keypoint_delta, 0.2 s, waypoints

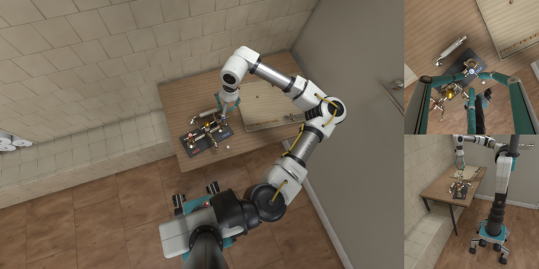R 109 823 440, 1 100 0, 70 0 -71, 35, tips 0 -24 199, 21 12 200, -21 12 200. Base. Camera 1814, 0 93 36, 100 0 0

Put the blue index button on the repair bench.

R501568500498499504504499498t500500500i500500500m500500500 B500501500
